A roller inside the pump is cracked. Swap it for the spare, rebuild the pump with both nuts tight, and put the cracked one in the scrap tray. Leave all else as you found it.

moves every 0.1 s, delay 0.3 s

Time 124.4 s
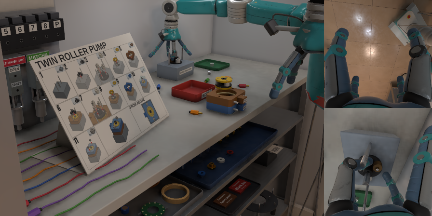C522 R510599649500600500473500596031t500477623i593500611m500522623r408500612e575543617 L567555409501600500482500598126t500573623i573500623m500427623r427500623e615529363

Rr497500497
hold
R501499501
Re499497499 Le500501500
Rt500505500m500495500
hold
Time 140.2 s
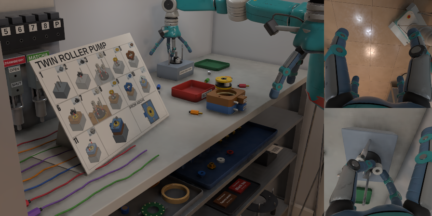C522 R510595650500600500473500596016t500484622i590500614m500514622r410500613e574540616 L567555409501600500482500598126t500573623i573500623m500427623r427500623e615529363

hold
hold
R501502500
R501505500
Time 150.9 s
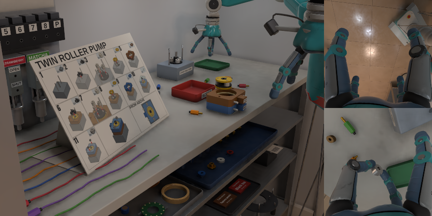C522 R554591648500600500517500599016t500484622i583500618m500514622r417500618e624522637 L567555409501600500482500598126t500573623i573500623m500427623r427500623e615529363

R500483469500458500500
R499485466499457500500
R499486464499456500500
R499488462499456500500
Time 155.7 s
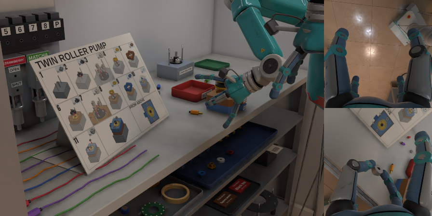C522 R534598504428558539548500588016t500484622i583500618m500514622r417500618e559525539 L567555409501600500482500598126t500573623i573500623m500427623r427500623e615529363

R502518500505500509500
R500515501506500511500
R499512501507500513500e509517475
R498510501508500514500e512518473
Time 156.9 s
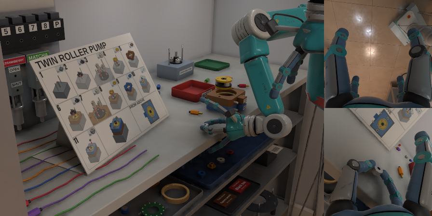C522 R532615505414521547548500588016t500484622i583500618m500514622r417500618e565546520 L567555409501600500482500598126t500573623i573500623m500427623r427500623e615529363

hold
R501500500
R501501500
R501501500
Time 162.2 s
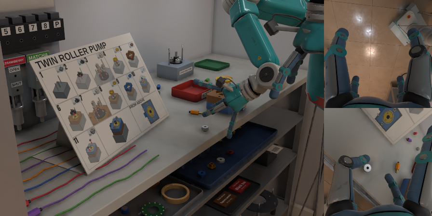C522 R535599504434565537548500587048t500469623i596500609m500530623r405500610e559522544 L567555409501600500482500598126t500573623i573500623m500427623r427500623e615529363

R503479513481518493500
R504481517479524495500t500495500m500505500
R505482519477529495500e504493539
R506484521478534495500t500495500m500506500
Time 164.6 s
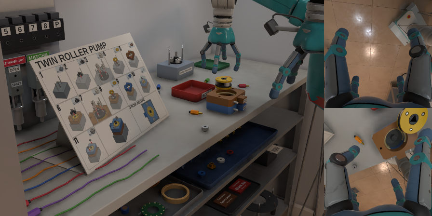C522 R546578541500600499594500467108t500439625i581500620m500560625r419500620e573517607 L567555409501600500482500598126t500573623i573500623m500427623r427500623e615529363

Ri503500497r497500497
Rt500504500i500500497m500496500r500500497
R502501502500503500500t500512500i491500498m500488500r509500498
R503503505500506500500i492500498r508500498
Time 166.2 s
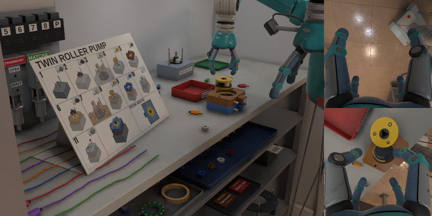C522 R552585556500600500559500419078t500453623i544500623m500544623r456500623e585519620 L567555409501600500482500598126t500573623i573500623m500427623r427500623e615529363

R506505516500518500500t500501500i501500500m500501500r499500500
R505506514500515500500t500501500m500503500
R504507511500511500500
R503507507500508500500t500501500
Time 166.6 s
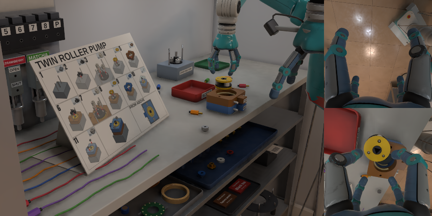C522 R554588564500600500532500405068t500457623i539500623m500538623r461500623e591520625 L567555409501600500482500598126t500573623i573500623m500427623r427500623e615529363

R502505503
R501504501
hold
R501500500
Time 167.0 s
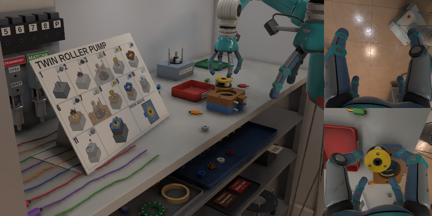C522 R556591568500600499517500401072t500457623i542500623m500542623r458500623e594521627 L567555409501600500482500598126t500573623i573500623m500427623r427500623e615529363

hold
hold
R500505500
R500512499
R500519499
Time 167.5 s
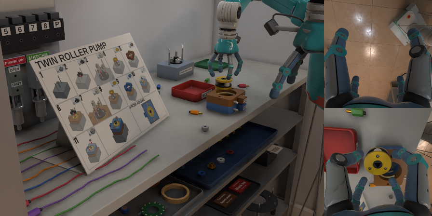C522 R556592568500600500517500401072t500457623i542500623m500542623r458500623e594522627 L567555409501600500482500598126t500573623i573500623m500427623r427500623e615529363

R500523500
R501520500
R501512500
R501505500
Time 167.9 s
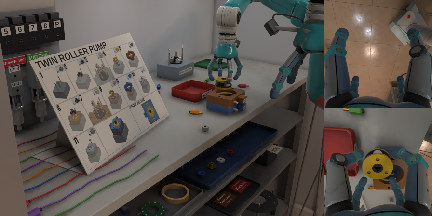C522 R555599568500600500517500401072t500457623i542500623m500542623r458500623e591524626 L567555409501600500482500598126t500573623i573500623m500427623r427500623e615529363

hold
hold
Rt500504500i496500500m500496500r504500500
Rt500512500i488500500m500488500r512500500
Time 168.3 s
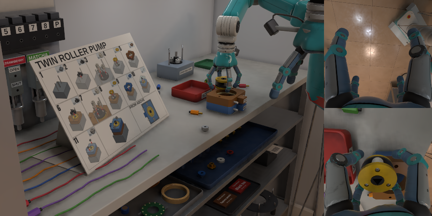C522 R555604568500600500517500401072t500457623i542500623m500542623r458500623e590525626 L567555409501600500482500598126t500573623i573500623m500427623r427500623e615529363

Rt500512500i488500500m500488500r512500500
Rt500502500i497500500m500497500r503500500
Rt500505499i492500498m500492498r509500498
Rt500511497i484500495m500484495r517500495
Rt500514495i480500493m500480493r521500493
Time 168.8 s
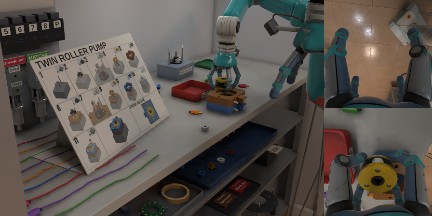C522 R555604568500600500517500401056t500466624i535500624m500535623r465500624e590525626 L567555409501600500482500598126t500573623i573500623m500427623r427500623e615529363

Rm500481494
hold
hold
R500491500
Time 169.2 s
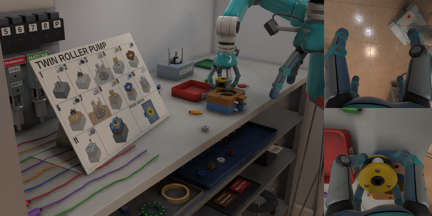C522 R555604568500600500517500401054t500466623i534500623m500534623r466500623e590525626 L567555409501600500482500598126t500573623i573500623m500427623r427500623e615529363

R500483501
R498479507
R494478515
R487478526
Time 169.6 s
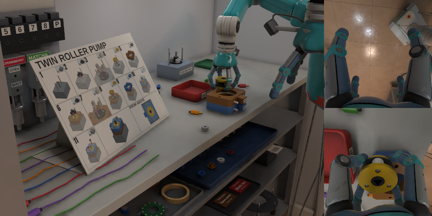C522 R555602568500600499517500401054t500466622i534500623m500534623r466500623e591524626 L567555409501600500482500598126t500573623i573500623m500427623r427500623e615529363

R482480537501501500500
R480481543
R479482545500501500500
R479484546
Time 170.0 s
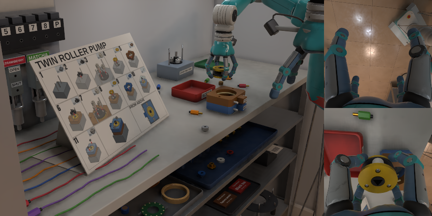C522 R551593576500600500517500401054t500466622i534500623m500534623r466500623e598523630 L567555409501600500482500598126t500573623i573500623m500427623r427500623e615529363

R478485546501501500500
R478486545501501500500
R477486546500501500500e498497498
R478488546500501500500
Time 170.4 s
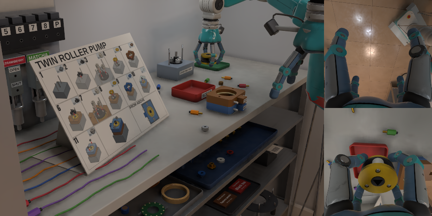C522 R542586596500600500515500401054t500466622i534500623m500534623r466500623e603523632 L567555409501600500482500598126t500573623i573500623m500427623r427500623e615529363

R477488546501501501500
R478490547501502500500
R478490546
R478492547
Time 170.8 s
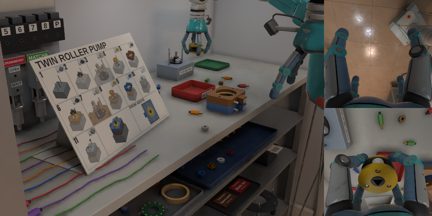C522 R531581616500600499514499401054t500466622i534500623m500534623r466500623e601523631 L567555409501600500482500598126t500573623i573500623m500427623r427500623e615529363

R478494546501501501500
R480498541
R484503533501501500500
R491510520
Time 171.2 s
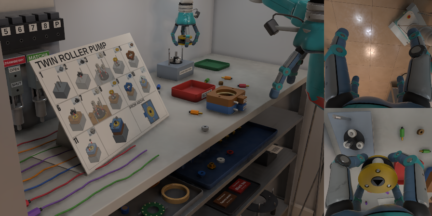C522 R521578636500600499512499401054t500466622i534500623m500534623r466500623e591525626 L567555409501600500482500598126t500573623i573500623m500427623r427500623e615529363

R496517508
R500520503e500505501
R501519501
R501510500
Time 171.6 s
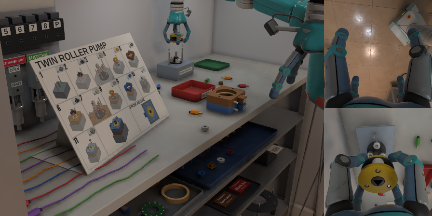C522 R515581648501600500511500401054t500466622i534500623m500534623r466500623e582530621 L567555409501600500482500598126t500573623i573500623m500427623r427500623e615529363

hold
R501498500500500501500
hold
hold
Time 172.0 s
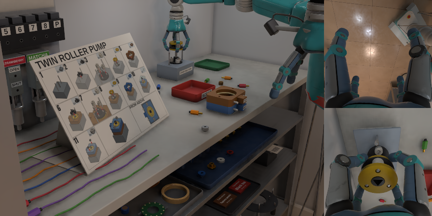C522 R515588648501600500511500401054t500467622i534500623m500534623r466500623e582531622 L567555409501600500482500598126t500573623i573500623m500427623r427500623e615529363

R500501500500501500500
R500504499
R501506499
R502507500
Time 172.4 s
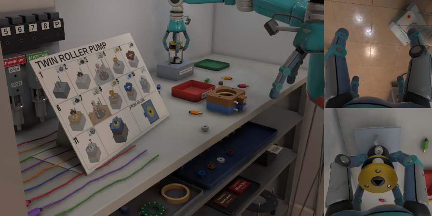C522 R515588648500600500511500401054t500467622i534500623m500534623r466500623e582531622 L567555409501600500482500598126t500573623i573500623m500427623r427500623e615529363

R501507500
R501507500
R501504500
hold
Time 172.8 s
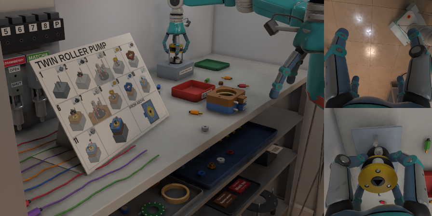C522 R515592648500600500510500401054t500467622i534500623m500534623r466500623e582532623 L567555409501600500482500598126t500573623i573500623m500427623r427500623e615529363

hold
R501501500
R501504500
R500505500
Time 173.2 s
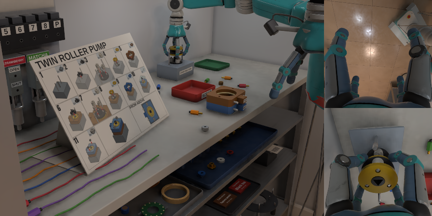C522 R515593648500600500510500401054t500466622i534500623m500534623r466500623e583533623 L567555409501600500482500598126t500573623i573500623m500427623r427500623e615529363

R500504500
R501505500
R501505500
R501502500
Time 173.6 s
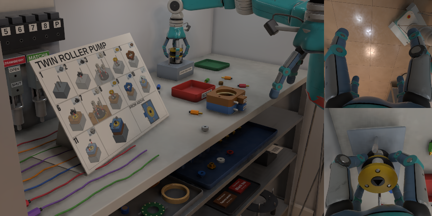C522 R515596648500600500510500401054t500466622i534500623m500534623r466500623e582534623 L567555409501600500482500598126t500573623i573500623m500427623r427500623e615529363

hold
hold
R501500500
R501503500
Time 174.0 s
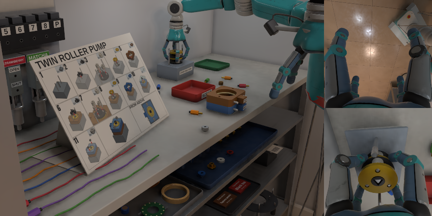C522 R515598648500600500510500401054t500466622i534500623m500534623r466500623e582535623 L567555409501600500482500598126t500573623i573500623m500427623r427500623e615529363

hold
hold
hold
Rt500506499i490499498m500490498r510499498
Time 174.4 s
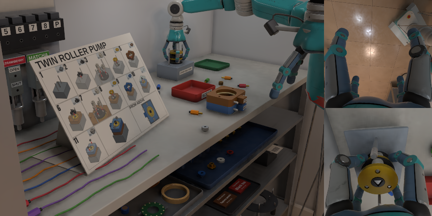C522 R515598648500600500510500401054t500467622i534500623m500534622r467500623e582535623 L567555409501600500482500598126t500573623i573500623m500427623r427500623e615529363

Rt500499500i500500501m500500501r500500501
Rt500498500i501500500m500502500r498500500
Rt500498500i503500500m500503500r497500500
Rt500497500i504500500m500504500r497500500
Rt500494500i507500500m500506500r493500500
hold
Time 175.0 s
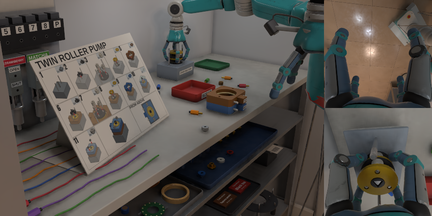C522 R515599648500600500510500401058t500464623i535500623m500536623r464500623e582535623 L567555409501600500482500598126t500573623i573500623m500427623r427500623e615529363

Rm500504500
Rt500498501
hold
hold
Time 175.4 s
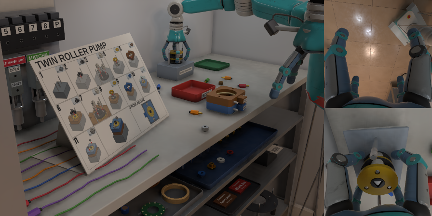C522 R515599648500600500510500401070t500458623i542500623m500542623r458500623e582535623 L567555409501600500482500598126t500573623i573500623m500427623r427500623e615529363

hold
R500488500
R500477500
R501469500
R501466500t500496500i504500500m500504500r496500500
R501467501t500488500i513500500m500513500r488500500
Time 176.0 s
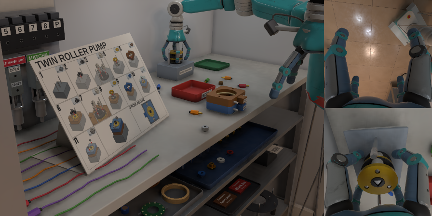C522 R515596648500600500510500401071t500458624i542500623m500542623r458500623e582534623 L567555409501600500482500598126t500573623i573500623m500427623r427500623e615529363

R501471499t500480500i520500500m500520500r480500500e499489496
R504479491500502500500t500475500i525500500m500525500r475500500e507487501
R509489481500504500500t500484500i520500500m500520500r480500500e517487509
R515496470500507500500t500490499r489500499
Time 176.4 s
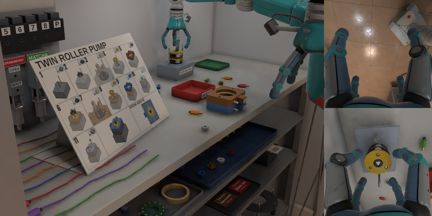C522 R515582648500600500510500401086t500450624i549500623m500549623r451500624e583529622 L567555409501600500482500598126t500573623i573500623m500427623r427500623e615529363

R519499461499509500500
R521501455499510500500
R521502452500510500500r499500500
R521503452500510500500
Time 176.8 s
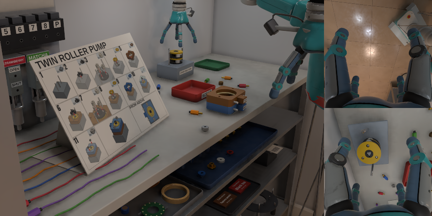C522 R520579638500600500502500400126t500428624i573500623m500573623r428500624e592524627 L567555409501600500482500598126t500573623i573500623m500427623r427500623e615529363

R521504453499510500500
R521505453499510500500
R522505453499510500500
R522506453499510500500
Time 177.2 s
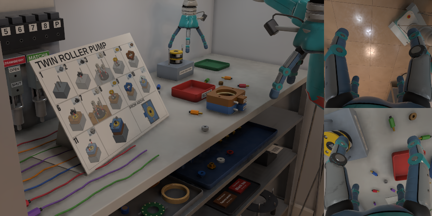C522 R529580618500600501487501401126t500427623i573500624m500573623r427500623e600523631 L567555409501600500482500598126t500573623i573500623m500427623r427500623e615529363

R521506453499510500500
R521507453499510499500e493495495
R521508453500510499500
R521509454500511500500
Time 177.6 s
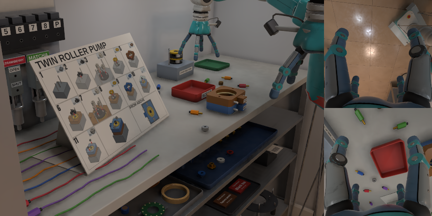C522 R538583597499600500472500404126t500427623i573500624m500573623r427500623e601522631 L567555409501600500482500598126t500573623i573500623m500427623r427500623e615529363

R521510454499511500500
R521511454499510500500
R521512455500509500500
R520515457500509500500e473497480
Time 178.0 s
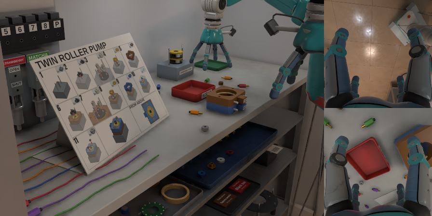C522 R547587577500600500458500409126t500427623i573500624m500573623r427500623e594521627 L567555409501600500482500598126t500573623i573500623m500427623r427500623e615529363

R517517462499509500500
R512516473499506500500
R508514485499504500500
R504508494
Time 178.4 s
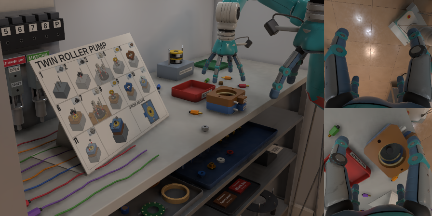C522 R555594557499600501446500416126t500427623i573500624m500573623r427500623e583520618 L567555409501600500482501598126t500573623i573500623m500427623r427500623e615529363

hold
R501499500
hold
hold
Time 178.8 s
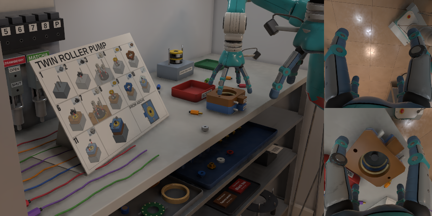C522 R558599551500600500441499419126t500427623i573500624m500573623r427500623e579521616 L567555409501600500482500598126t500573623i573500623m500427623r427500623e615529363

R501500500
R501504500
R501511500
R500517500
R500516500
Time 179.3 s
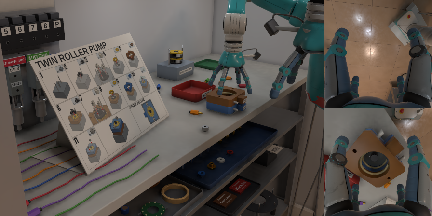C522 R558600551500600500441499419126t500427623i573500624m500573623r427500623e579522616 L567555409501600500482500598126t500573623i573500623m500427623r427500623e615529363

R501511500500500500500
R501505500
hold
hold
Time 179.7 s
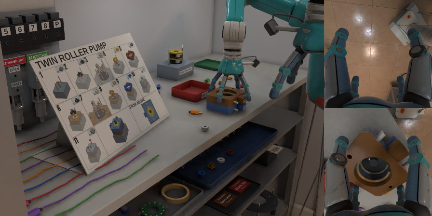C522 R558607551500600500441500419126t500427623i573500624m500573623r427500623e577525615 L567555409501600500482500598126t500573623i573500623m500427623r427500623e615529363

Rt500504500i495500500m500495500r505500500
Rt500512500i488500500m500488500r512500500
hold
Rt500503501i496500500m500495500r504500500
R501498500t500507503i489500503m500486504r511500503
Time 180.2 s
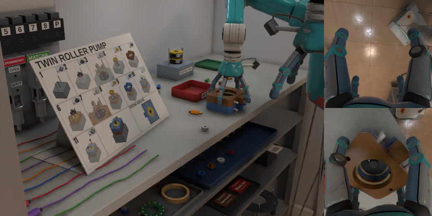C522 R558607551500600500441500419122t500432623i567500624m500567624r433500624e576525615 L567555409501600500482500598126t500573623i573500623m500427623r427500623e615529363

Rt500518504i474500504m500471504r527500504
Rt500527503i462500502m500460502r538500502
hold
hold
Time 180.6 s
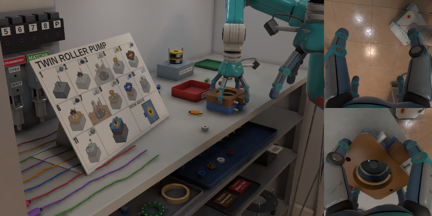C522 R558607551500600500441500419119t500433624i564500624m500566624r436500624e576525615 L567555409501600500482500598126t500573623i573500623m500427623r427500623e615529363

R501491500
R500483502
R496476509
R492473519
R488472531
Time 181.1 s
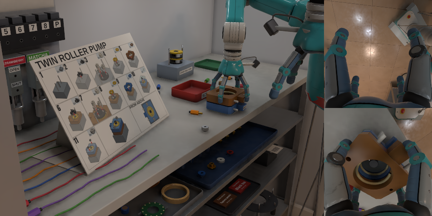C522 R558604551500600500442500419118t500434624i564500625m500565624r436500625e578524615 L567555409501600500482500598126t500573623i573500623m500427623r427500623e615529363

R484474540
R482476545
R481479546e526497515
R481481546501500500500
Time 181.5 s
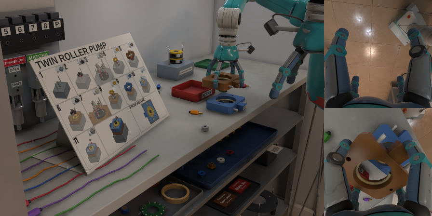C522 R552594564500600499442499419118t500434624i564500625m500565624r436500625e589521623 L567555409501600500482500598126t500573623i573500623m500427623r427500623e615529363

R481482546
R481483547
R481483548
R482485547
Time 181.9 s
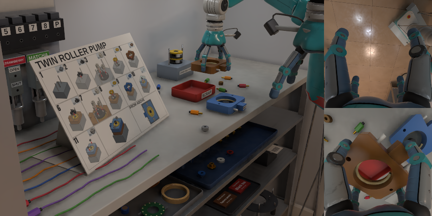C522 R544586584500600500442500419118t500434624i564500625m500565624r436500625e599521629 L567555409501600500482500598126t500573623i573500623m500427623r427500623e615529363

R481486547
R480486547
R480487548
R481489548
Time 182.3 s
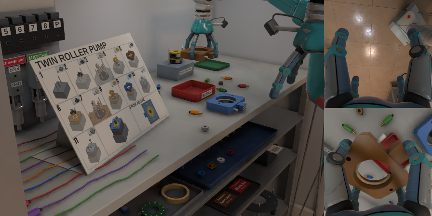C522 R535580605500600500442500419118t500434624i564500625m500565624r436500625e602522631 L567555409501600500482500598126t500573623i573500623m500427623r427500623e615529363

R481490547e487498493
R480491548
R480493547
R483500542501500500500i464500501m500460501
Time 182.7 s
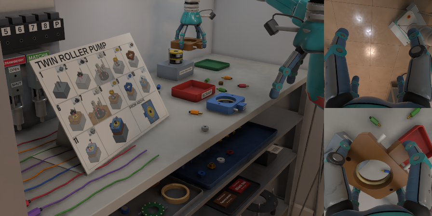C522 R526576626500600499442500419118t500434624i564500625m500565624r436500625e598522629 L567555409501600500482500598126t500573623i573500623m500427623r427500623e615529363

R486505536
R492510521
R497513508
R500508503
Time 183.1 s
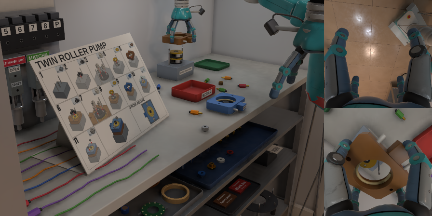C522 R519576644501600499442500419118t500434624i564500625m500565624r436500625e587525624 L567555409501600500482500598126t500573623i573500623m500427623r427500623e615529363

hold
hold
hold
R501499499
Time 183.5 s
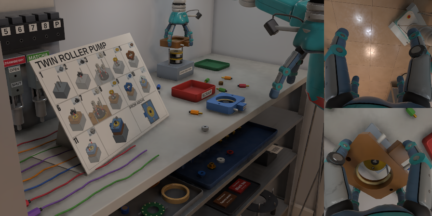C522 R518580647500600500442500419118t500434624i564500625m500565624r436500625e586527623 L567555409501600500482500598126t500573623i573500623m500427623r427500623e615529363

R501501499
R501503500
R501504500
R501504500
